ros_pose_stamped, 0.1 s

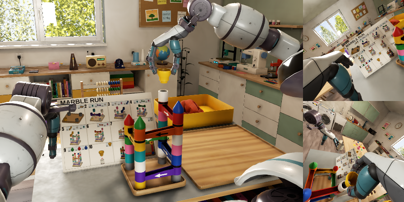R 785 24 412, 1 0 -100, 71 71 1, 49, tips 21 23 153, 34 92 155, 9 93 155. L 807 445 205, 20 -6 -98, -94 26 -21, 119, tips 22 14 152, 30 -130 154, 6 -130 154. Camera -97 578 604, 83 -47 -29, -49 -87 1
right_pose: {position: {x: 0.7852, y: 0.0242, z: 0.4124}, orientation: {x: 0.382, y: 0.924, z: 0.003, w: 0.003}}
right_gripper: {position: 0.0486}
right_thumb: {thumb_x: 0.0213, thumb_y: 0.0235, thumb_z: 0.1534}
right_index: {index_x: 0.0341, index_y: 0.0921, index_z: 0.1548}
right_middle: {middle_x: 0.0092, middle_y: 0.0930, middle_z: 0.1548}
left_pose: {position: {x: 0.8071, y: 0.4453, z: 0.2052}, orientation: {x: -0.603, y: 0.791, z: -0.084, w: 0.062}}
left_gripper: {position: 0.1190}
left_thumb: {thumb_x: 0.0215, thumb_y: 0.0136, thumb_z: 0.1519}
left_index: {index_x: 0.0299, index_y: -0.1296, index_z: 0.1536}
left_middle: {middle_x: 0.0058, middle_y: -0.1302, middle_z: 0.1545}

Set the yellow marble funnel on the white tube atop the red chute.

right_pose: {position: {x: 0.7841, y: 0.0277, z: 0.3922}, orientation: {x: 0.382, y: 0.924, z: 0.003, w: 0.003}}
right_gripper: {position: 0.0333}
right_thumb: {thumb_x: 0.0224, thumb_y: 0.0388, thumb_z: 0.1512}
right_index: {index_x: 0.0332, index_y: 0.0850, index_z: 0.1538}
right_middle: {middle_x: 0.0091, middle_y: 0.0850, middle_z: 0.1528}
left_pose: {position: {x: 0.8073, y: 0.4451, z: 0.2051}, orientation: {x: -0.603, y: 0.791, z: -0.084, w: 0.062}}
